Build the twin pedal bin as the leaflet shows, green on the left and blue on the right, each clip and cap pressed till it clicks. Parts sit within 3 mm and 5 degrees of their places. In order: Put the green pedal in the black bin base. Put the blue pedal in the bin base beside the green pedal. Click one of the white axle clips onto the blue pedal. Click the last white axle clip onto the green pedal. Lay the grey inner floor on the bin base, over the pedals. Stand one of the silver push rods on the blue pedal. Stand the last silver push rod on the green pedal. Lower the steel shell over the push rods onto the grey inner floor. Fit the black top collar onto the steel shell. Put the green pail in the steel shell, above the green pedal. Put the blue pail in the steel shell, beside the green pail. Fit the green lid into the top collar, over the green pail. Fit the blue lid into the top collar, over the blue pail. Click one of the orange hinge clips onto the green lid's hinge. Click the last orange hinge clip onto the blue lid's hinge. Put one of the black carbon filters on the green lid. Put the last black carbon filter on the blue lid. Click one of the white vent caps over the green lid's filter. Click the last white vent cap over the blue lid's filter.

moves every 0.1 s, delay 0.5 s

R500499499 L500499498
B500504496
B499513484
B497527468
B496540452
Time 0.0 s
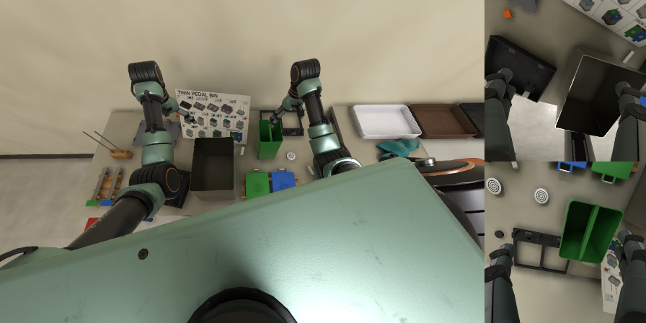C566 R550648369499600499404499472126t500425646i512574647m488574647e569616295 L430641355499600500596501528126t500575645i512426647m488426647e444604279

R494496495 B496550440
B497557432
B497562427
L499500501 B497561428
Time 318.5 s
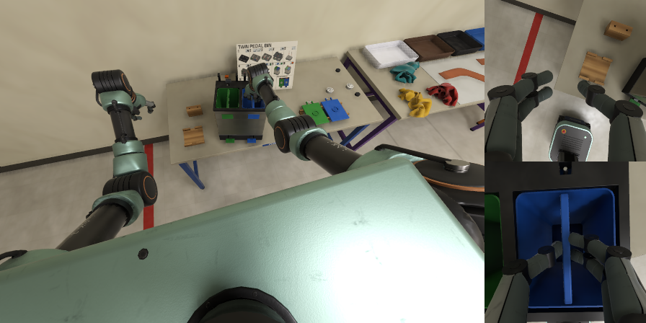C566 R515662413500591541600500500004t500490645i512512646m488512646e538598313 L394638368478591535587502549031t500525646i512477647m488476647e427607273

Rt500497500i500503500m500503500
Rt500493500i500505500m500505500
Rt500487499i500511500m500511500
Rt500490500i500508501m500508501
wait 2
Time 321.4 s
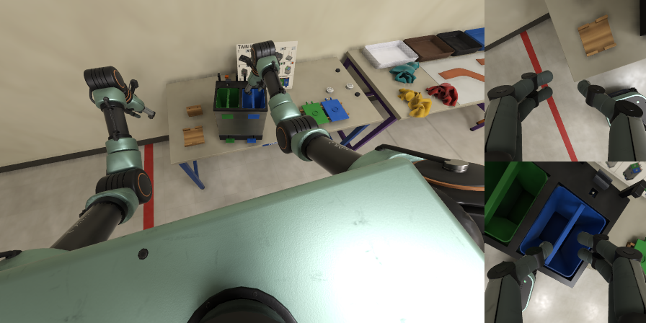C566 R515644409495594533576482562031t500475645i512523647m488524647e539599314 L395638366487595529595520477031t500525646i512477647m488476647e424605275

R502496494498482494500 L501499497496517503500
R501496494498481495500 L501499497496517503500
R501496494498481495500 L501499497496518503500
R501496494499481495500 L502499498497518503500
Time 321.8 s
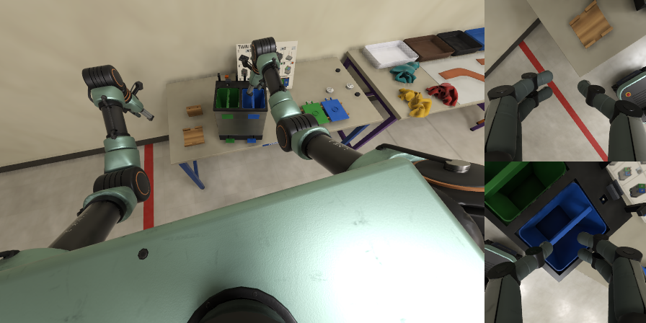C566 R515642408495595530557478579031t500475645i512523647m488524647e539598314 L396639366489596527586522455031t500525646i512477647m488476647e424604276

R501496494499481495500 L502499498497518503500
R501497494498481496500 L501499497497518502500
R501497494498482496500 L501499497497517502500
R501498496499489498500 L501499497498510501500
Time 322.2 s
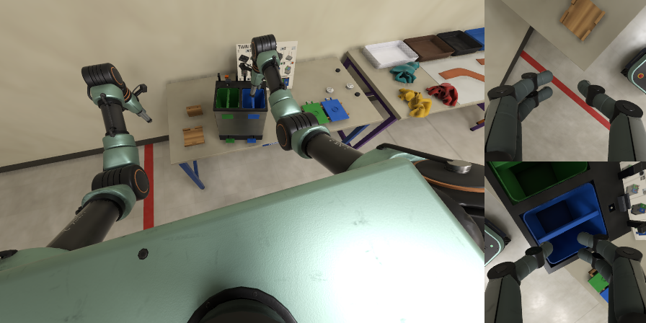C566 R516641406496597526532477592031t500475645i512523647m488524647e539597315 L396639365491597524571523434031t500525646i512477647m488476647e423603277

L501499498
R501499498
R501499498500500500500
hold
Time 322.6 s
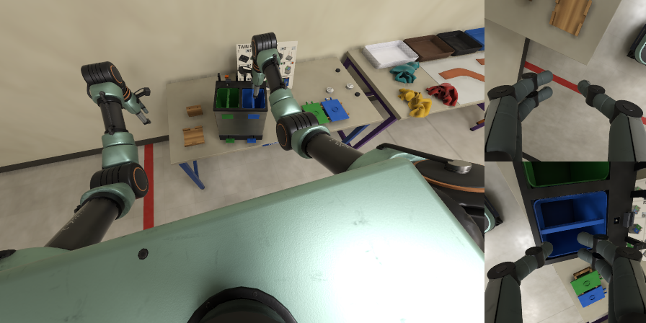C566 R516640404495597522501478598031t500475645i512523647m488524647e539597315 L397639364494598521548521415031t500525646i512477647m488476647e422602278

R500499498500499499500 L501499498500501501500
R500498497500492498500 L501499498499507501500
R500497495499485497500 L501499497498514502500
R501497495499482497500 L500499497497517502500
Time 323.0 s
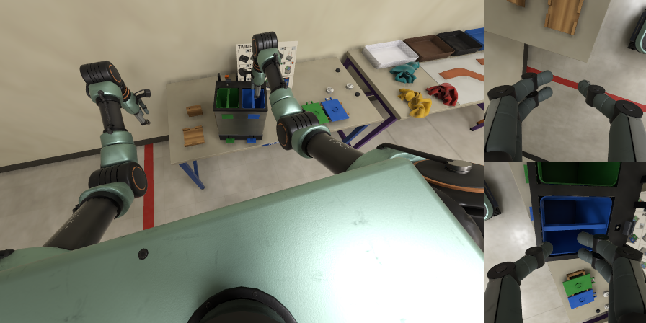C566 R516640403495598521494479598031t500475645i512523647m488524647e539597315 L397639364494598520542520412031t500525646i512477647m488476647e422601278

R501498494498481497500 L501500497497519502500
R501498494498480497500 L501499497497518502500
R501498495498480497500 L502499497497518502500
R501498495499481497500 L502499497497518501500
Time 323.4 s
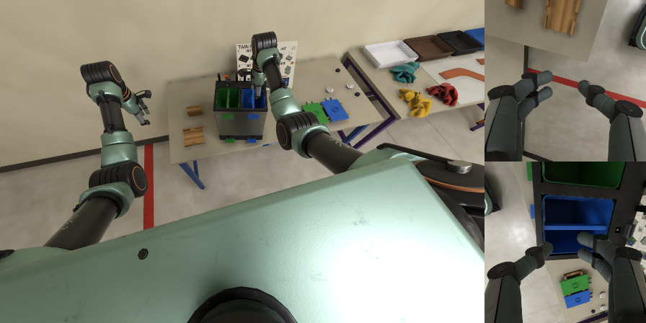C566 R516640403496598520483480596031t500475645i512523647m488524647e539597315 L397639363495598519534520408031t500525646i512477647m488476647e422601278

R501498494498481497500 L502499497497519501500
R501498494498481497500 L501499497497518501500
R501498494498480497500 L501499497498518501500
R501499494498480498500 L501499497498518501500
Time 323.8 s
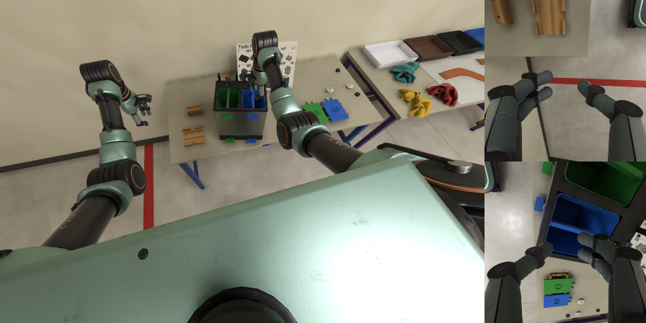C566 R516639401495598517459483590031t500475645i512523647m488524647e539597315 L397640363496599516511517402031t500525646i512477647m488476647e422600279

R500499495498481498500 L501500497497518501500
R501499495498480498500 L501499497497518501500
R501499494498481498500 L502499498498518501500
R501499494498481498500 L502499497498518501500
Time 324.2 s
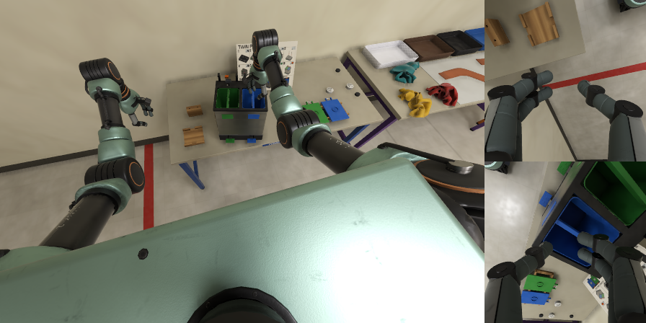C566 R516639400495599513435487575031t500475645i512523647m488524647e539596316 L398640362499599513484512402031t500525646i512477647m488476647e421599280

R500498494498480498500 L502499497497518501500
R500499494498480498500 L501499497497518501500
R501499494498481498500 L501499497497518500500
R501499494498481498500 L501499497497518500500
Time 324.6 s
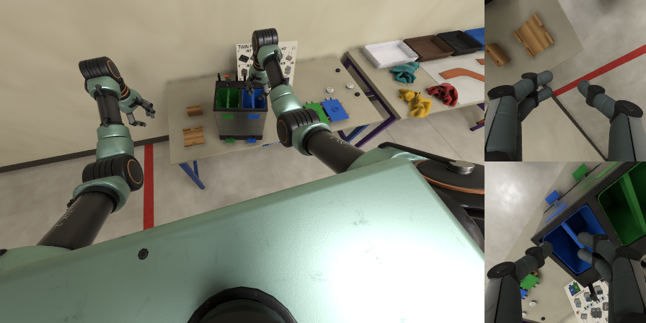C566 R516639398495600508416491554031t500475645i512523647m488524647e539595316 L398640361500600509460508409031t500525646i512477647m488476647e421597281

R501499494498481498500 L501499497498518501500
R501499495499484498500 L501499498498515501500
R501499495499486498500 L502499498498513501500
R501499496499490499500 L501499498499510500500
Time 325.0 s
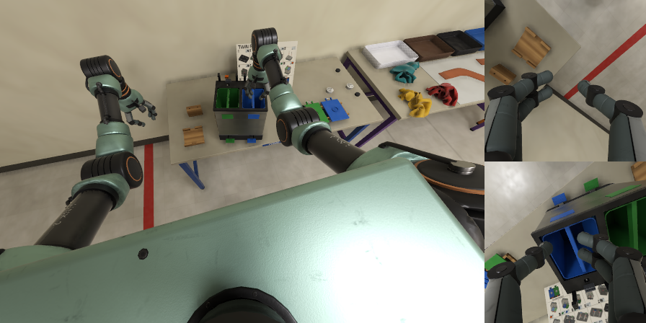C566 R516639396496600504404495529031t500475645i512523647m488524647e539594317 L398640360501600505437504422031t500525646i512477647m488476647e421596282

R500499497499493500500 L501499497499506500500
hold
R500498498500499500500 L501499499500501500500
hold
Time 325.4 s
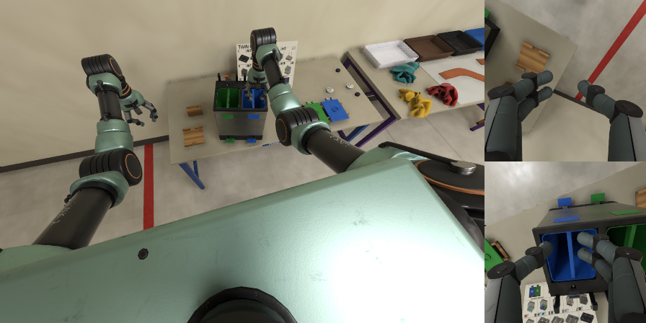C566 R516639394499600501400499502031t500475645i512523647m488524647e538594317 L398640360501600501419501441031t500525646i512477647m488476647e421594284

hold
hold
hold
R501500498
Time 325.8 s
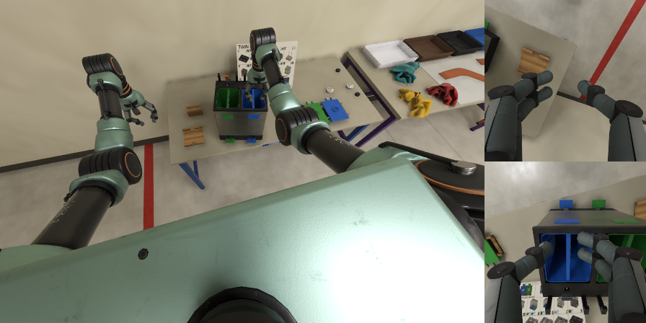C566 R516639394499600500400499495031t500475645i512523647m488524647e538594317 L399640359501600500416501446031t500525646i512477647m488476647e421593284

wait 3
B500499500
B501495499
B503489497
B504482495
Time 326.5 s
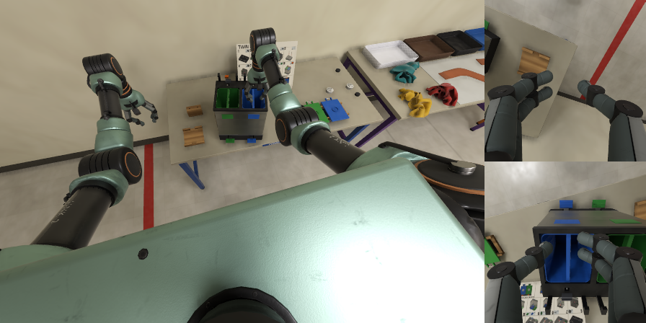C566 R516640394499600500400499495031t500475645i512523647m488524647e538594317 L399640360501600500416501446031t500525646i512477647m488476647e421593284

L504498500 B506476494
B507469493
B508464492
B509459490
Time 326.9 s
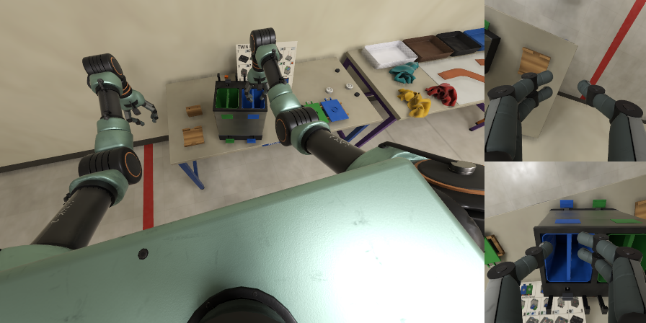C566 R517639394499600500400499495031t500475645i512523647m488524647e539594317 L399640360501600500416501446031t500525646i512477647m488476647e422593284

B510454489
B512449488
B512445487
B513440485
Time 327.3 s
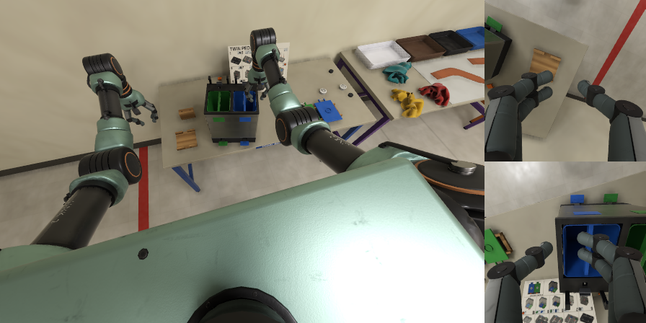C566 R517639394499600500400499495031t500475645i512523647m488524647e537594316 L399640360501600500416501446031t500525646i512477647m488476647e420593283

B514436484
B515433484
B515430484
B516428483
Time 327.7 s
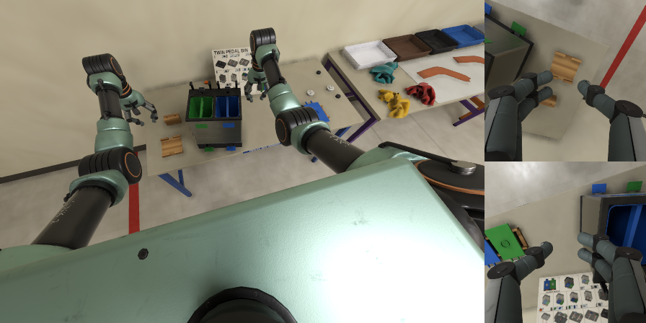C566 R517639394499600500400499495031t500475645i512523647m488524647e536594316 L399640360501600500416501446031t500525646i512477647m488476647e419593283

B516426482
B516426482
B516424482
B516426482
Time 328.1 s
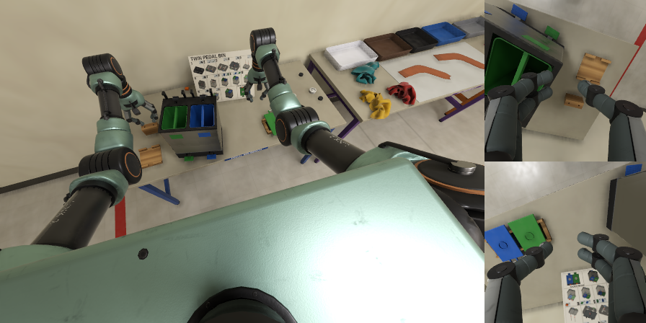C566 R516639394499600500400499495031t500475645i512523647m488524647e535594315 L399640359501600500416501446031t500525646i512477647m488476647e418593282

B516425481
B516426482
B516426482
B516429483
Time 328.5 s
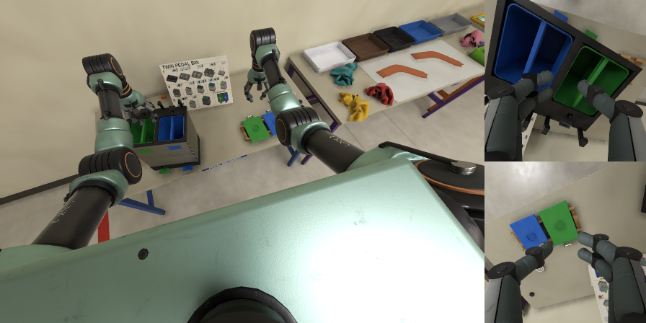C566 R516640394499600500400499495031t500475645i512523647m488524647e538594316 L399640359501600500416501446031t500525646i512477647m488476647e421593284

B515431483
B515434484
B514438485
B513442486
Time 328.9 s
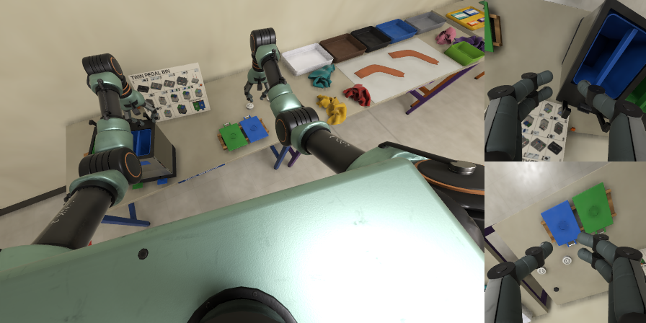C566 R516639394499600500400499495031t500475645i512523647m488524647e535594315 L399640359501600500416501446031t500525646i512477647m488476647e418593282

B512445487
B511450488
B510454489
B509459490
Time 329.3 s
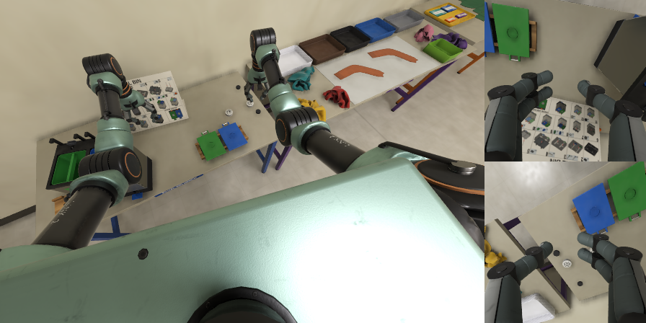C566 R516640393499600500400499495031t500475645i512523647m488524647e534594315 L398640359501600500416500446031t500525646i512477647m488476647e417593281

B508464491
B507470493
B506477495
B504483496
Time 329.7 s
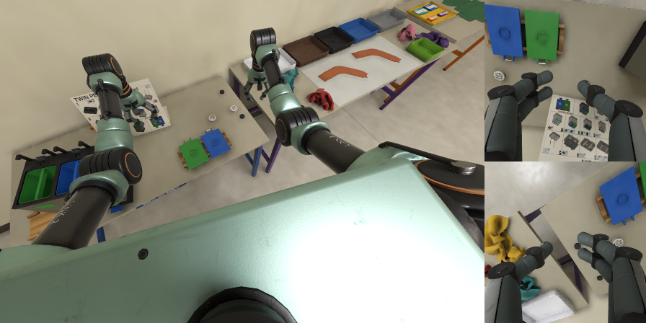C566 R516640394499600500400499495031t500475645i512523647m488524647e535594315 L398640359501600500416501446031t500525646i512477647m488476647e419593282

B502489497
hold
hold
hold
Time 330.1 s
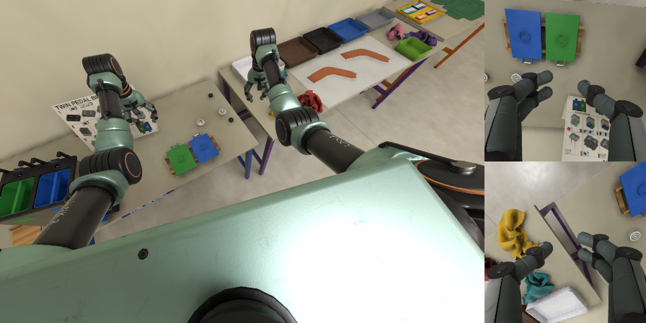C566 R516640393499600500400499495031t500475645i512523647m488524647e537594316 L398640359501600500416500446031t500525646i512477647m488476647e420593283

hold
hold
hold
hold
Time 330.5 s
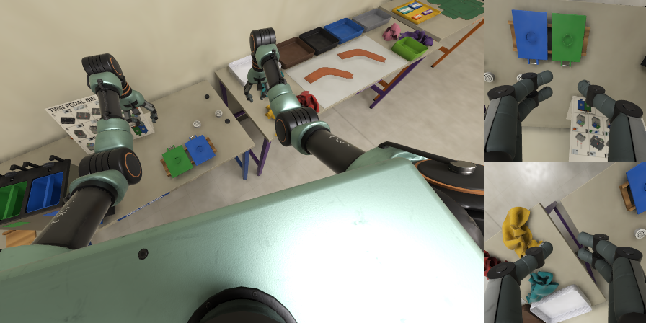C566 R516640393499600500400499495031t500475645i512523647m488524647e537594316 L398640359501600500416500446031t500525646i512477647m488476647e421593283

hold
hold
hold
hold
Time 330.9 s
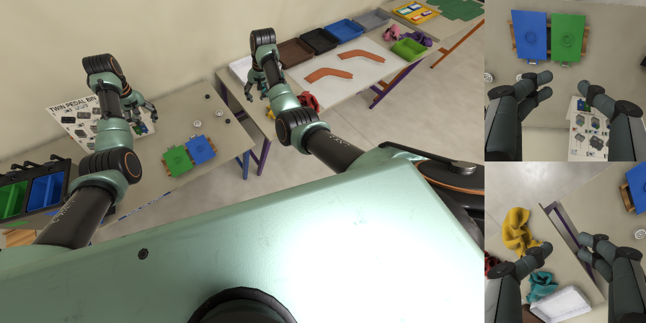C566 R516639394499600500400499495031t500475645i512523647m488524647e538594317 L399640359501600500416501446031t500525646i512477647m488476647e422593284

Lt500502501i500498501m500498501
Lt500513503i500487503m500487503
Lt500527504i500474503m500475503
Lt500540501i500459500m500460500
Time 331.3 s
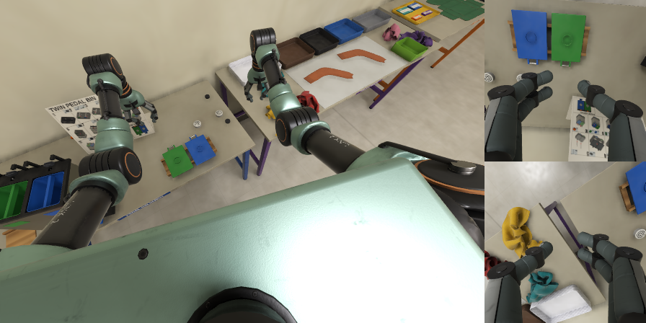C566 R516639394499600500400499495031t500475645i512523647m488524647e538594317 L399640359501600500416501446031t500525646i512477647m488476647e421593284

Lt500538497i500462497m500463497
Lt500523496
Lt500511496m500488497
Lt500504498
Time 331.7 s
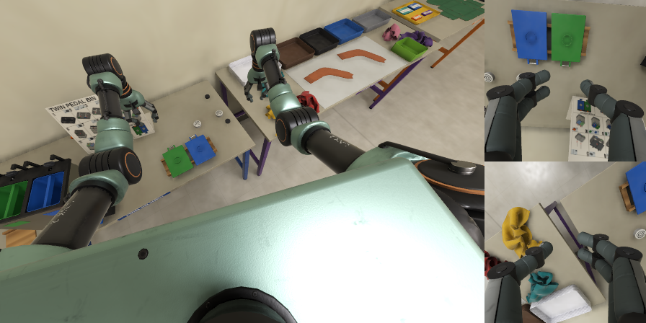C566 R516640394499600500400499495031t500475645i512523647m488524647e538594317 L399640359501600500416501446046t500532648i512469649m488469649e421593284

hold
R501500498 L501500498t500501500
R500503498e499501502 L501503498e500501502
R500508498e499506502 L500508498e499506502
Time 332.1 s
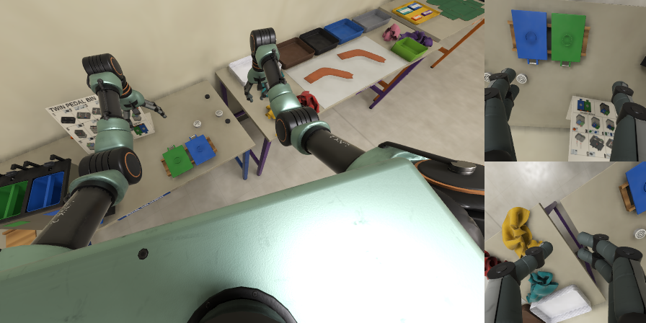C566 R516639394499600500400499495031t500475645i512523647m488524647e538594317 L399640359501600500416501446126t500574646i512427647m488428647e421593284

R500513499e499512503 L500513499e499512503
R501518499e500516503 L500518499e499516503
R501522499e500519502 L501522499e500519502
R501527498e500520501 L501527498e500520501
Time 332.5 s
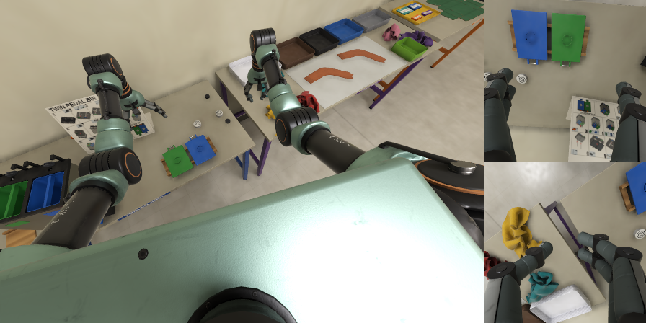C566 R516640394499600500400499495031t500475645i512523647m488524647e538594317 L399641359501600500416501446126t500576645i512427647m488426646e421593284

R500525498e499519501 L501525498e500519501
R500520498e499517502 L500520498e499517502
R500519498e499518502 L500519498e499518502
R501520498e500518502 L500520498e499518502
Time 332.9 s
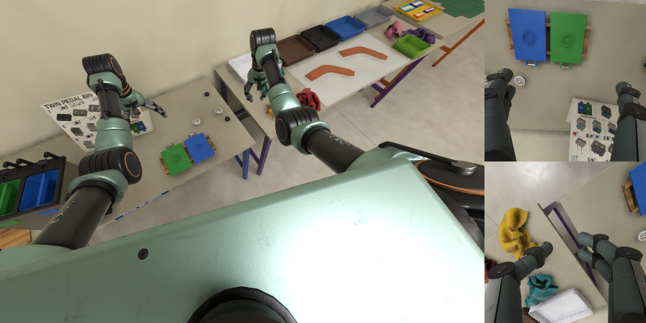C566 R516640394499600500400499495031t500475645i512523647m488524647e538593317 L398640359501600500416501446126t500576646i512427647m488426646e421592284

R501519499e500517502 L501519499e500517502
R501519499e499517502 L501519499e500517502
R500519499e499518502 L501519499e500518502
R500520498e499519502 L500521498e499519502
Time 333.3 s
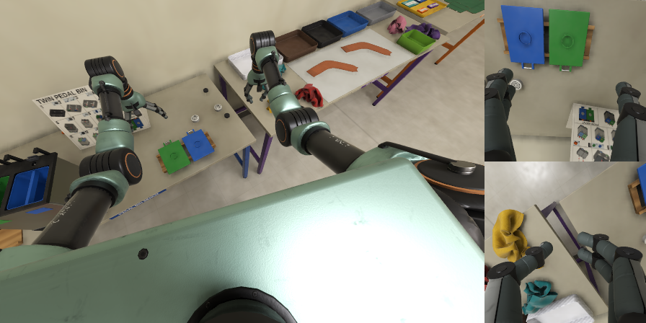C566 R516641394499600500400499495031t500475645i512523647m488524647e538593317 L398642359501600500416501446126t500576646i512427647m488426646e421592284

R500520498e499519502 L500520498e499519502
R501520498e500519502 L500520498e499519502
R501521499e500519502 L501520498e500519502
R501521499e499519502 L501521498e500519502
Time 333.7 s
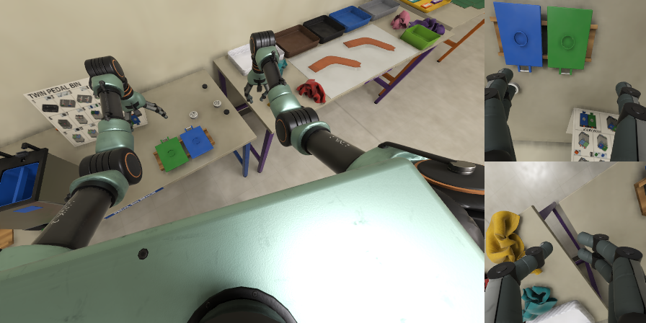C566 R516641394499600500400499495031t500475645i512523647m488524647e538594317 L399642359501600500416501446126t500576646i512427647m488426646e421594284

R500520499e499518502 L501520499e500518502
R500519498e499519502 L500520499e499518502
R500520498e499519502 L500520499e499518502
R500520498e499519502 L500520498e499519502
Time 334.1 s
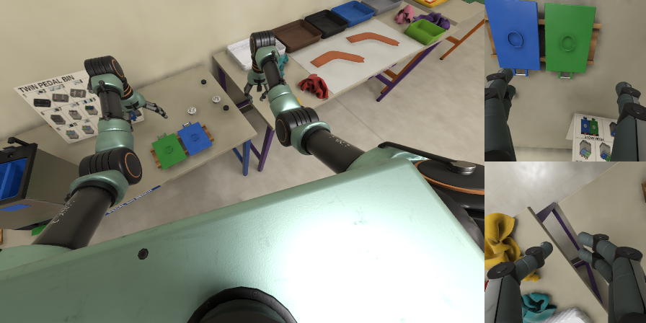C566 R516641394499600500400499495031t500475645i512523647m488524647e538593317 L398642359501600500416501446126t500576646i512427647m488426646e421592284

R500520499e499518502 L501519498e500519502
R501520499e500519502 L501520498e500519502
R501519499e500519502 L501519499e500519502
R501515498e499519502 L500516499e499518503
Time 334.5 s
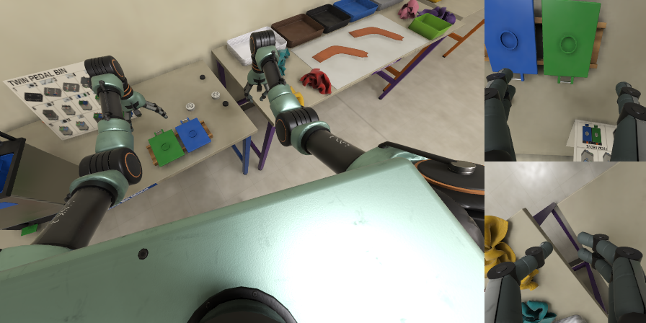C566 R516641394499600500400499495031t500475645i512523647m488524647e538594317 L398642359501600500416501446126t500576646i512427647m488426646e421593284

R500510498e499513502 L500510499e499512503
R500504499e499505502 Le499505502
Re499498502
hold
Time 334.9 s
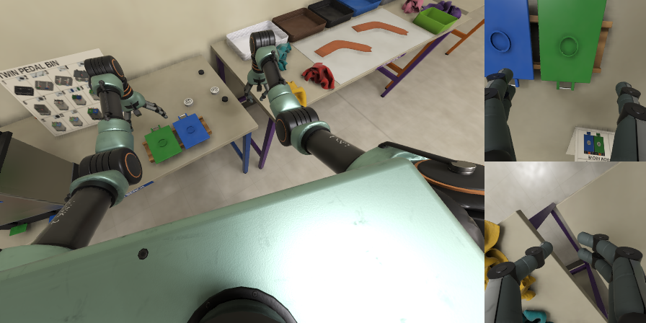C566 R516641394499600500400499495031t500475645i512523647m488524647e538594317 L399642359501600500416501446126t500576646i512427647m488426646e421593284

R501500498 L501500498
hold
Lt500498500i500501500m500502500
L501501498t500489500i500509500m500510500
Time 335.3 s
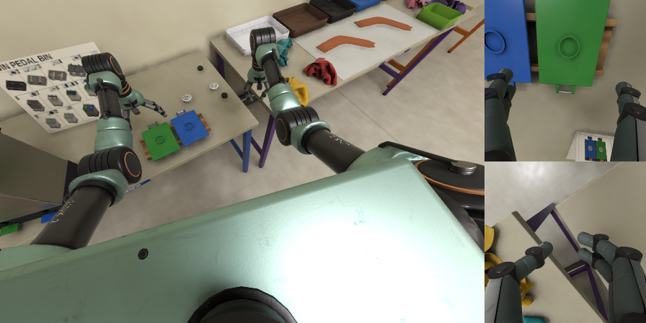C566 R516639394499600500400499495031t500475645i512523647m488524647e538594317 L398640359501600500416501446126t500576646i512427647m488426646e421593284

L501504496t500488500i500511500m500512500
L502508494t500490499i500510499m500511499
L503511493t500493499i500510499m500511499
L503514491t500494500i500511500m500512500
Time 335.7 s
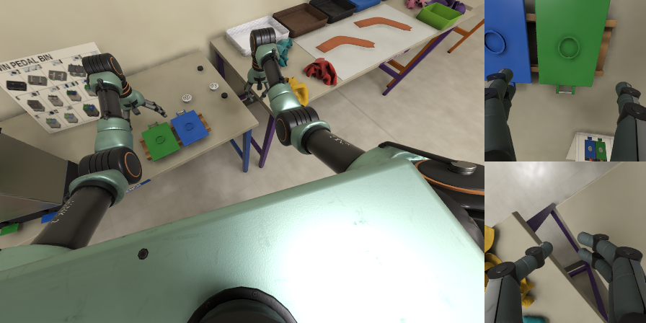C566 R516639394499600500400499495031t500475645i512523647m488524647e538594317 L399640359501600500416501446126t500576646i512427647m488426646e421593284

L504517490500501500500t500494500i500512500m500513500
L503516491t500494500i500512500m500513497
L504516491t500493500i500512495m500513492
L504515491t500492500i500512490m500514486
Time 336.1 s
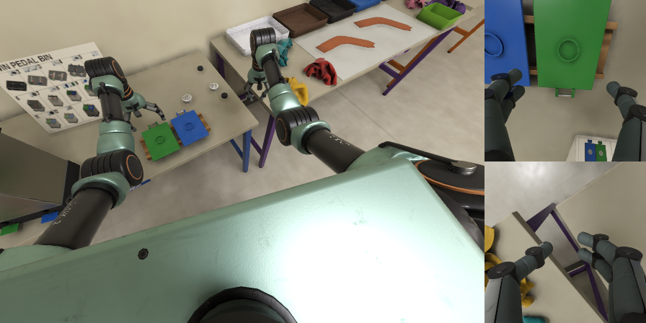C566 R516639394499600500400499495031t500475645i512523647m488524647e538594317 L399643358501600500416501446103t500561646i512441647m488442646e422596283

L504515491t500491499i500512485m500505493
L503516492t500491495i500504493m500504493
L502516493t500490492i500503494m500502496
L502516495t500490488
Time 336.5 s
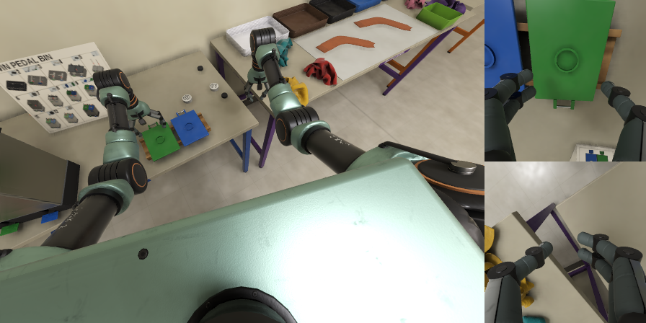C566 R516639394499600500400499495031t500475645i512523647m488524647e538594317 L400649355501600500415501447083t500555646i512454646m488456645e423600280

L501513498t500495493
L500509498t500497495
L500506498t500498496
Lt500498499i500501499m500501499
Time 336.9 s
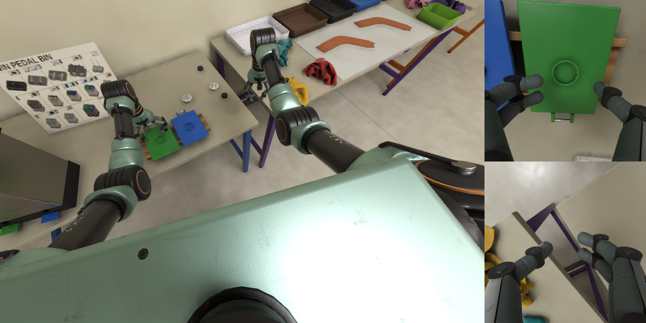C566 R516639394499600500400499495031t500475645i512523647m488524647e538594317 L402657352501600500415501447060t500543643i512466634m488467633e424604276

Lt500502502i500500499m500499500
Lt500499498m500499500
Lt500499497i500499500
Lt500498497
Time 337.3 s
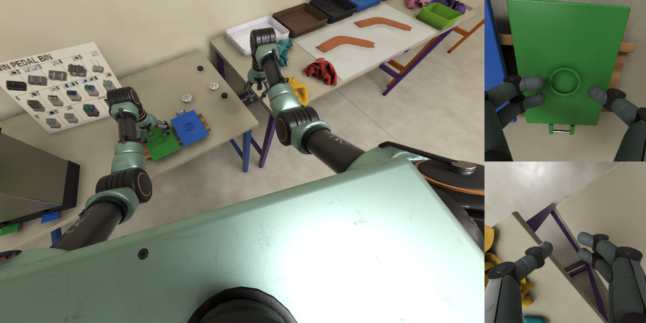C566 R516639394499600500400499495031t500475645i512523647m488524647e538594317 L402662351501600500415501447050t500535633i512468631m488468631e424605275

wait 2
L500502499
L500505499
L501507499
L501507499
L501505499
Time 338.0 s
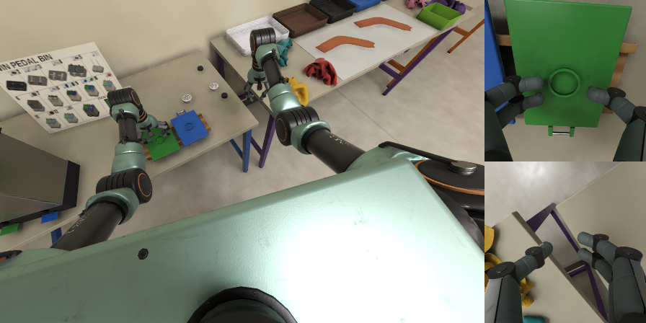C566 R516639394499600500400499495031t500475645i512523647m488524647e538594317 L402662351501600500415501447048t500533630i512468630m488468631e424605275

L500504499
L500503499
hold
L500500499
